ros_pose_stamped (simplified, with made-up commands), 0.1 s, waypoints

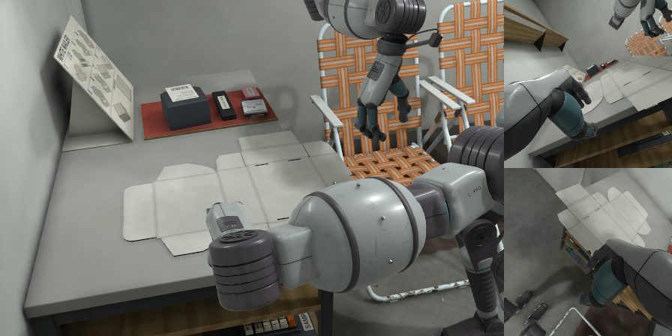R 411 -33 904, -38 -8 -92, 90 20 -39, 50, tips 22 22 153, 30 93 154, 6 93 155. L 858 288 881, 2 -46 -89, -4 88 -46, 49, tips 22 -23 153, 30 -93 155, 6 -93 154. Base. Camera 956 1006 1470, -17 -85 -50, -97 23 -6
right_pose: {position: {x: 0.4111, y: -0.0326, z: 0.9042}, orientation: {x: -0.612, y: -0.766, z: 0.155, w: 0.125}}
right_gripper: {position: 0.0501}
right_thumb: {thumb_x: 0.0216, thumb_y: 0.0224, thumb_z: 0.1530}
right_index: {index_x: 0.0296, index_y: 0.0926, index_z: 0.1540}
right_middle: {middle_x: 0.0059, middle_y: 0.0931, middle_z: 0.1545}
left_pose: {position: {x: 0.8582, y: 0.2884, z: 0.8811}, orientation: {x: -0.022, y: 0.971, z: -0.239, w: 0.004}}
left_gripper: {position: 0.0494}
left_thumb: {thumb_x: 0.0216, thumb_y: -0.0232, thumb_z: 0.1528}
left_index: {index_x: 0.0299, index_y: -0.0932, index_z: 0.1548}
left_middle: {middle_x: 0.0058, middle_y: -0.0928, middle_z: 0.1544}
base: {forward: 0.0000, left: 0.0000, turn_left: 0.000}

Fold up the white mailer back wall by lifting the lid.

right_pose: {position: {x: 0.4111, y: -0.0326, z: 0.9042}, orientation: {x: -0.612, y: -0.765, z: 0.153, w: 0.131}}
right_gripper: {position: 0.0505}
right_thumb: {thumb_x: 0.0376, thumb_y: 0.0374, thumb_z: 0.1540}
right_index: {index_x: 0.0296, index_y: 0.1106, index_z: 0.1550}
right_middle: {middle_x: 0.0059, middle_y: 0.1081, middle_z: 0.1555}
left_pose: {position: {x: 0.8577, y: 0.2890, z: 0.8812}, orientation: {x: -0.022, y: 0.971, z: -0.239, w: 0.004}}
left_gripper: {position: 0.0504}
left_thumb: {thumb_x: 0.0216, thumb_y: -0.0237, thumb_z: 0.1531}
left_index: {index_x: 0.0298, index_y: -0.0924, index_z: 0.1539}
left_middle: {middle_x: 0.0058, middle_y: -0.0931, middle_z: 0.1535}
base: {forward: 0.0004, left: 0.0000, turn_left: -0.001}
